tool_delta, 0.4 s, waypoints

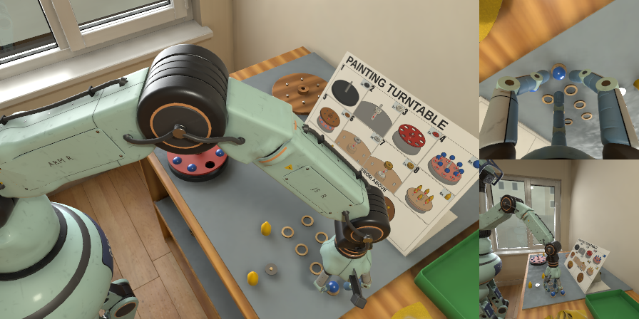R 195 788 339, 0 100 0, -89 0 45, 35, tips 0 -25 147, 22 13 147, -22 12 146. Base. Camera 844, -1 76 65, 100 1 0

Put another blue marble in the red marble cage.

R499500523500500500500t500501500i500500499m500500501 B500500500
